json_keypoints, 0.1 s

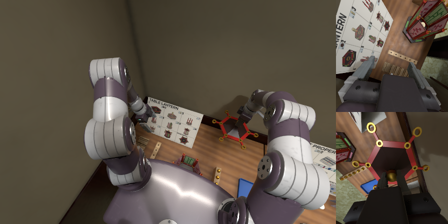R 554 -199 1131, 0 0 -100, 97 -25 0, 27. L 347 279 1131, 7 -35 -93, -98 -21 0, 94. Base. Camera 11 29 1815, 53 23 -81, 39 -92 0
{"right": {"points": [554.1, -199.5, 1250.7, 531.1, -193.4, 1130.8, 576.8, -205.5, 1130.7]}, "left": {"points": [338.4, 321.0, 1243.4, 291.6, 267.1, 1131.4, 403.0, 290.9, 1131.3]}, "base": [0.0, 0.0, 0.000]}

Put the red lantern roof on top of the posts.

{"right": {"points": [527.2, -163.4, 1282.1, 516.9, -160.7, 1162.2, 536.2, -165.8, 1162.1]}, "left": {"points": [338.3, 321.0, 1243.5, 291.5, 267.2, 1131.5, 402.9, 291.1, 1131.4]}, "base": [0.0, -0.1, 0.000]}
